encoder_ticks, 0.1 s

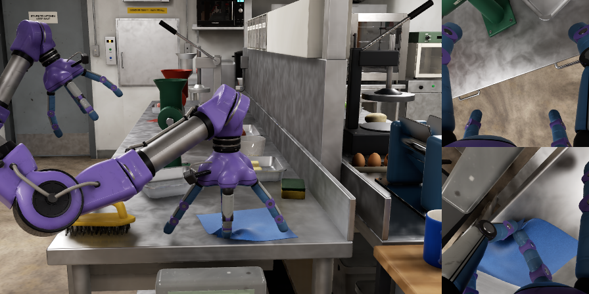R joints 28 29 83 87 -146 7, 601 -481 901, 0 0 -100, 67 74 0, 0, tips 0 -8 179, 128 0 172, -2 9 179, -126 0 173. L joints 30 -11 116 72 -158 143, 629 153 1092, 46 -23 -85, -37 -93 5, 195, tips 0 110 179, 110 0 179, 0 -110 179, -110 0 179. Camera -88 -1166 1308, 68 70 -22, 71 -70 0
2368,2383,2994,3036,383,2131,0,0,-8,179,128,0,172,-2,9,179,-126,0,173,2385,1924,3362,2864,247,3675,195,0,110,179,110,0,179,0,-110,179,-110,0,179

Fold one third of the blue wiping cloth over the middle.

2375,2377,3019,3041,341,2162,0,0,14,165,127,0,172,0,-20,157,-121,0,176,2385,1924,3361,2863,248,3674,195,0,110,179,110,0,179,0,-110,179,-110,0,179
